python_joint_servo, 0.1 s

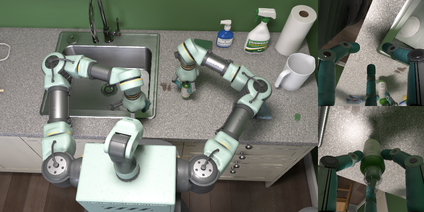R joints 87 37 -80 102 -133 123 -68, 500 -182 1024, 0 0 -100, 0 -100 0, 36, tips 0 -24 146, 25 14 146, -22 13 146. L joints 95 16 -80 125 -120 119 127, 335 20 1069, 0 0 -100, 54 84 0, 46, tips 0 31 147, 27 -15 146, -27 -15 146. Torso joints 407. Camera -235 -117 2169, 48 4 -88, 4 -100 -2
right.servo_j([1.523, 0.653, -1.394, 1.780, -2.321, 2.138, -1.189])
right.gripper.move(0.036)
right.move_thumb(0.000, -0.024, 0.146)
right.move_index(0.025, 0.014, 0.146)
right.move_middle(-0.022, 0.013, 0.146)
left.servo_j([1.663, 0.278, -1.390, 2.187, -2.089, 2.085, 2.214])
left.gripper.move(0.046)
left.move_thumb(0.000, 0.031, 0.147)
left.move_index(0.027, -0.015, 0.146)
left.move_middle(-0.027, -0.015, 0.146)
torso.move(0.407)

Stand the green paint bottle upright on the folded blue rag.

right.servo_j([1.531, 0.672, -1.395, 1.787, -2.314, 2.142, -1.202])
right.gripper.move(0.021)
right.move_thumb(0.000, -0.013, 0.142)
right.move_index(0.011, 0.006, 0.141)
right.move_middle(-0.009, 0.005, 0.140)
left.move_index(0.027, -0.015, 0.147)
left.move_middle(-0.028, -0.016, 0.147)
